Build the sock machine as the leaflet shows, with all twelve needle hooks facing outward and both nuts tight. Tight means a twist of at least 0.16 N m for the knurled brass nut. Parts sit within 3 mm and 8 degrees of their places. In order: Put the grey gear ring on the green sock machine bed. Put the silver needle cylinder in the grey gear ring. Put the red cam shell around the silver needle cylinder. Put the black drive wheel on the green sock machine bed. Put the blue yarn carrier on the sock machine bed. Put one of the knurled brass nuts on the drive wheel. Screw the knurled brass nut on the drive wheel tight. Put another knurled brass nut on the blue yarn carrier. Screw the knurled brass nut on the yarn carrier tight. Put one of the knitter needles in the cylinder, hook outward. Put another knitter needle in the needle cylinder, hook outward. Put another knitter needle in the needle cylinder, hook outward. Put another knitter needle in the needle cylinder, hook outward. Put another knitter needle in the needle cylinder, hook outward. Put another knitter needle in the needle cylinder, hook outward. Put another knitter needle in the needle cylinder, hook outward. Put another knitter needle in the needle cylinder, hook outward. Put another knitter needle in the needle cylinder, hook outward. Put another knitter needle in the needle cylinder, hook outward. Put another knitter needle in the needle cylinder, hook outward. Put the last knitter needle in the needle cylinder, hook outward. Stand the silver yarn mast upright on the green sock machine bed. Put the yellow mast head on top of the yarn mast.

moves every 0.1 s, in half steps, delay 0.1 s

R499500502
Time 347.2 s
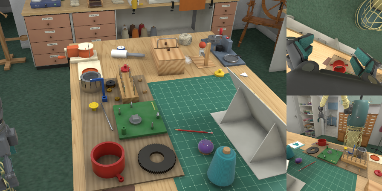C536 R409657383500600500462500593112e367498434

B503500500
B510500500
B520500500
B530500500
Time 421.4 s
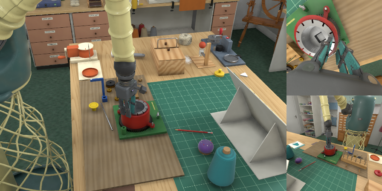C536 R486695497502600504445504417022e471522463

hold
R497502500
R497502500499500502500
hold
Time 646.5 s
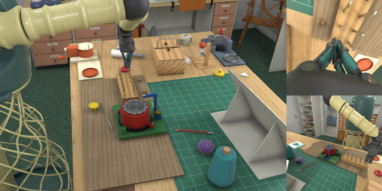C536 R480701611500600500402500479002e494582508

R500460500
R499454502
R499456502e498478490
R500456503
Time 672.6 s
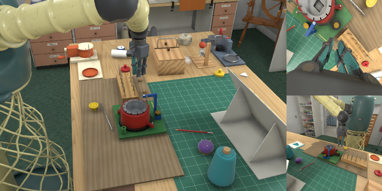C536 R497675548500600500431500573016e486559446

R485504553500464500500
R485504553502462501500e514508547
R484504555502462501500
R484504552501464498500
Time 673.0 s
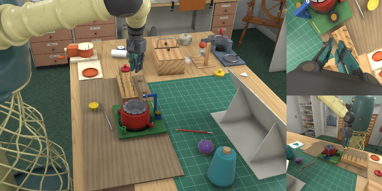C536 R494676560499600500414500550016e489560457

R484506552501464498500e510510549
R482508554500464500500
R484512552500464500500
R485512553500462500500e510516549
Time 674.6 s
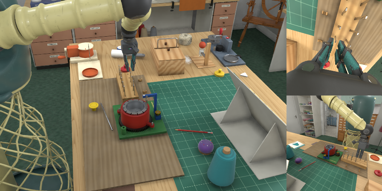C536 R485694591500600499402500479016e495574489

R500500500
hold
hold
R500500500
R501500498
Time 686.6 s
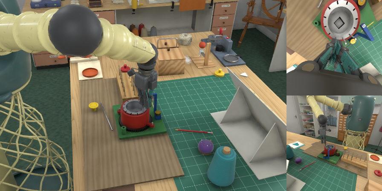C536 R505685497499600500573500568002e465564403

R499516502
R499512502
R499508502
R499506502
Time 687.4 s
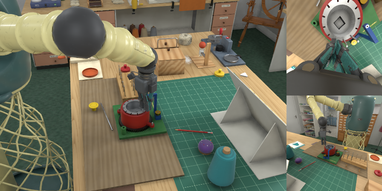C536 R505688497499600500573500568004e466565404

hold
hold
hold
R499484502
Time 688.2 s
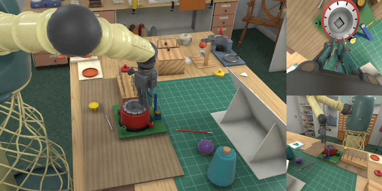C536 R505681497500600501573500568010e464563402

R496478520500482500500
R492486530499474502500
R490484539497468500500
R490486542498464499500e519488530
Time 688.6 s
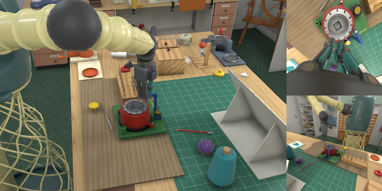C536 R504676502499600500562500578010e464560404

R489490543500462500500
R490496542502464501500
R491498540500464500500
R490500542500464500500
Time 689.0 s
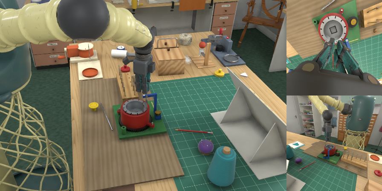C536 R502674511499600500539501592010e468557411

R489498543501464498500e519498530
R490496542503464500500
R491498540502462501506
R493500542500464500500
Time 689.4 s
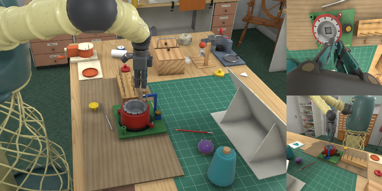C536 R500674521500600500508500600014e474556420

R491502543500464500500e518500534
R490502542500464500500
R490500539500464500500
R491500540500464500500
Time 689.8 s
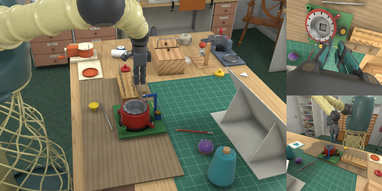C536 R498674529500600499481501598016e477555429

R491502543500464500500e516504533
R491502543502464501500
R490502542502464501500
R488502540501464498500
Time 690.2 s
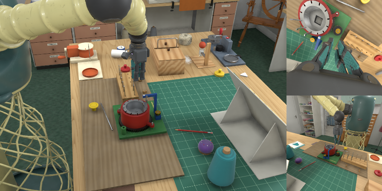C536 R496675538499600500455500590016e481555437

R488504540501464498500e515504534
R490504542500462500500
R491504540500462500500
R491504540500464500500e513508533
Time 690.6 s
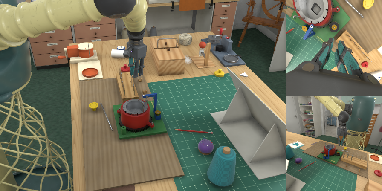C536 R494676547500600499432500574016e484556445

R491502540500464500500
R491502540500464500500
R490502542502464501500
R490504542503464500500e512510532
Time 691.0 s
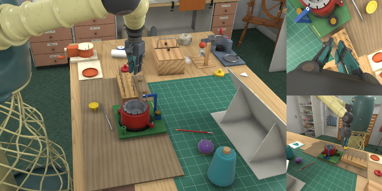C536 R493676556499600499415500552016e487557453

R491506540501464498500
R490508539500464500500
R488510540500464500500e511514536
R490510542500464500500
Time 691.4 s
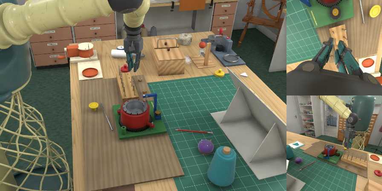C536 R491678563499600499405500531016e489558460

R491512540500464500500
R490512542500464500500
R490512542501464498500e509518535
R491514543503464500500
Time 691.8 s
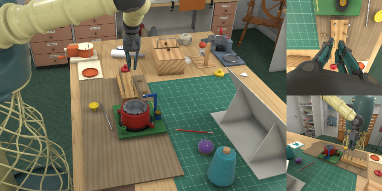C536 R489680572500600499400500504016e491561469

R491522540502466501500
R492534530500472500500
R495548517500482500500e509530526
R496550507
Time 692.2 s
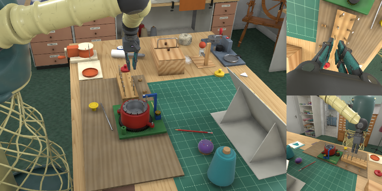C536 R488687580500600499402499481016e493565477

R499542502501498498500
R498524499
hold
hold
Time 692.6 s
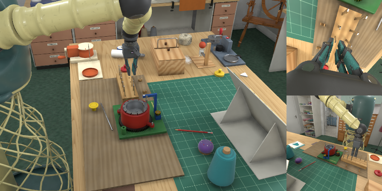C536 R487694580500600500402500479016e494570480

hold
hold
hold
R500512503e503514500
R499524504
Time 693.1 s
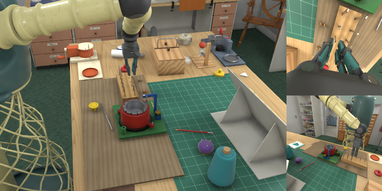C536 R487694580500600500402500479016e494570480

R500532503
R502530501
R499524502
R497514500
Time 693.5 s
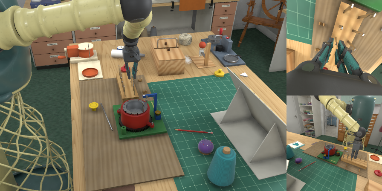C536 R487701581500600500402500479016e495575483

R498506499
hold
hold
hold
R497500500
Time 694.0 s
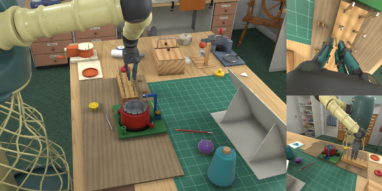C536 R487702581500600500402500479016e495575483

hold
hold
hold
R499500502500500500484
hold
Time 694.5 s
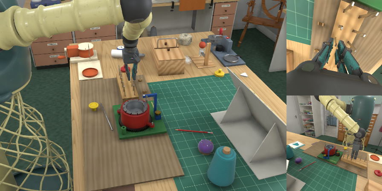C536 R487702581500600500402500479016e495575483

hold
hold
hold
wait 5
R500478500e499492489
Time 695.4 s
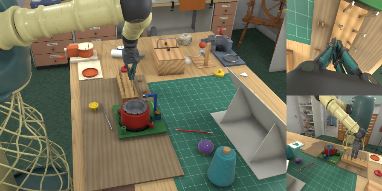C536 R487702581500600500402500479002e495575483

R498452499
R499426502e492460479
R500412503
R500406503e486450477
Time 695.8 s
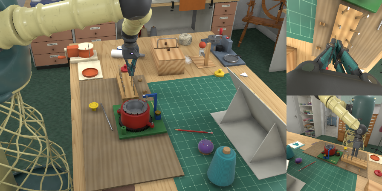C536 R487691581500600500402500479002e493567479

R500410503
R501428496499504502500
R502446491499512502500e491472476
R503460481500524500500
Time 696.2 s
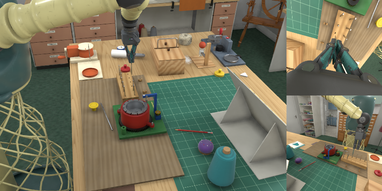C536 R487673580500600500402500482002e490558474

R505468473500532500500
R502476464500536500500
R502480462500536500500e489486461
R505486461499536502500
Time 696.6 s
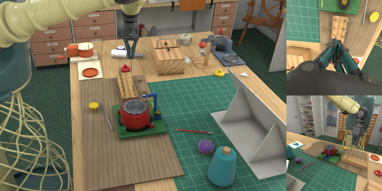C536 R488667575500600500400500502002e489554468

R506490463499536502500
R506488466500536500500
R502488467500536500500e491490468
R503486466498536499500
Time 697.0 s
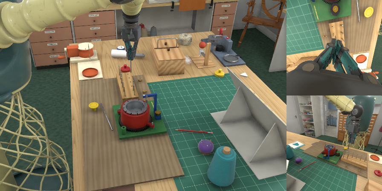C536 R489665567500600500404500529002e486551460

R505488464497536500500
R505488464499536502500e488490465
R503488466500536500500
R502490464500536500500
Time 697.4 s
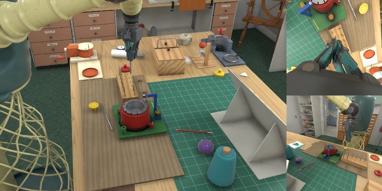C536 R490662558500600500418500557002e483548451

R503490466500536500500e487492467
R503492466500536500500
R503494466499536502500
R505494464499536502500e487494470
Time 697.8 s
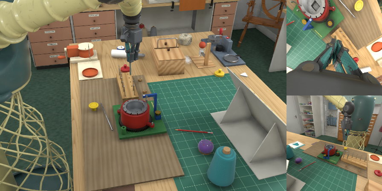C536 R490660551500600500433500574002e480547445

R503496466498536499500
R503498466498536499500e487498470
R506496466500536500500
R505498464499536502500
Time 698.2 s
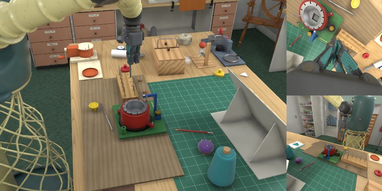C536 R492659543500600500459500591002e477546436

R503498466500536500500
R503500466498536499500e487498470
R503500466497536500500
R503498466499536502500
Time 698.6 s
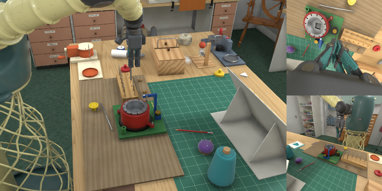C536 R493659535500600500485500599002e473545430

R503498466500536500500
R503500466500536500500e484502467
R503500466498536499500
R503500466498536499500
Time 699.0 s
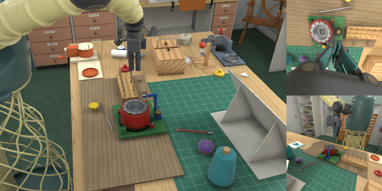C536 R493659527500600500513500599002e470545423

R503500466500536500500e484504467
R503500466500536500500
R502500464499536502500
R503500466499536502500e483504471
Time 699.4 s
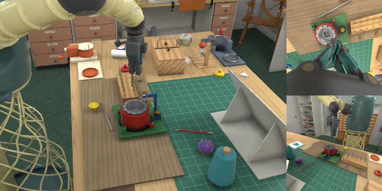C536 R494659519500600500539500592002e466545416

R505498467498536499500
R505498467498536499500
R505498467500536500500e481506470
R503498466500538500500
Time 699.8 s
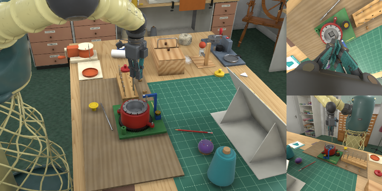C536 R495659513500600500560500580002e463545412

R503500466500536500500
R503498466500536500500e481508470
R503498466497536500500
R503498466497536500500
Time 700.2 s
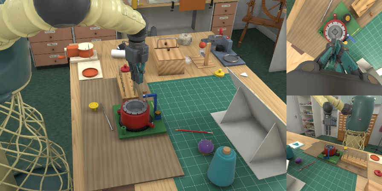C536 R496659504500600501582500558002e457547403

R503502466500536500500e480512469
R503506463500536500500
R505512464500534500500
R505524473498528499500e493516483
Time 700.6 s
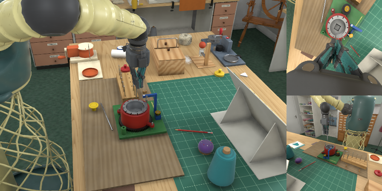C536 R497659498499600500593500537002e454549398

R503532484498520499500
R500528494
R500520500
R499518502500500500500
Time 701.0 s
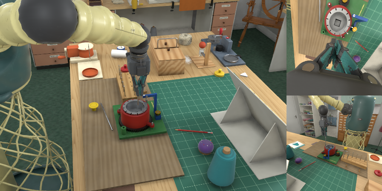C536 R498666493500600500597500523002e454552397

R499522502
R499524502
R499524502
R499524502e510512504
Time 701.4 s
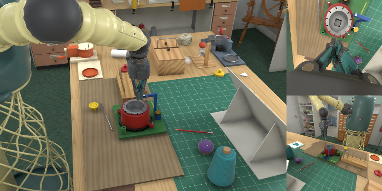C536 R498671493499600500597501522002e456553398

R499522502
R499518502
R499512502
hold
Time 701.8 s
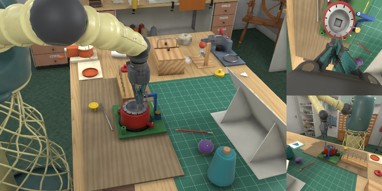C536 R498675493500600500597500522002e458555399

hold
hold
R497502500
R496504499
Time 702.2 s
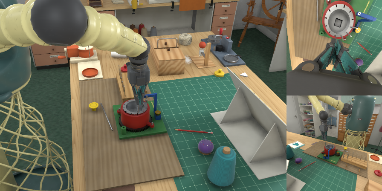C536 R498676493500600500597500522002e458555399

R496504499
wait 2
R499498502
hold
R499500502
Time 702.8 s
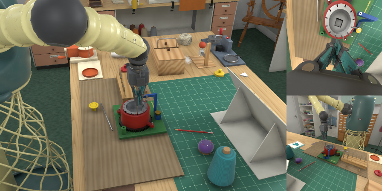C536 R497676493500600500597500522002e458555399

R499502502
R499506502
R499508502
hold
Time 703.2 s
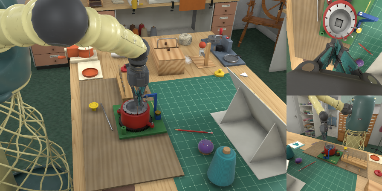C536 R497678493500600500597500522002e458555399

hold
hold
R499504502
R500510503
R502516501
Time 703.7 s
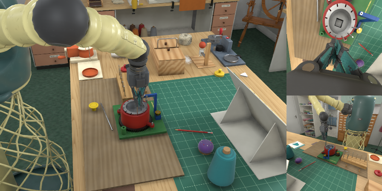C536 R497679493500600500597500522002e459555400

R500520500e507512504
R499522502
R499522502
R499522502
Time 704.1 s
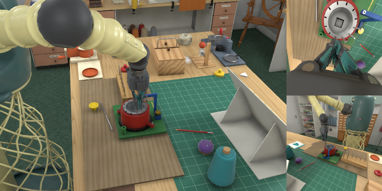C536 R497683493500600500597500523002e461557402

R499522502
R499516502
R500510500
R500508500
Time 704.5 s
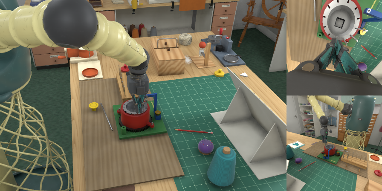C536 R497687493500600500597500522002e463558403

R499506502
hold
hold
hold
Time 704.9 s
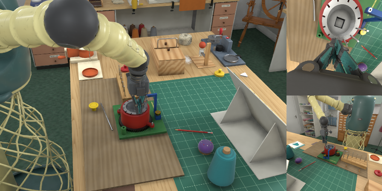C536 R497688493500600500597500522002e463558404

R499502502500500500514
R499500502500500500504
hold
hold
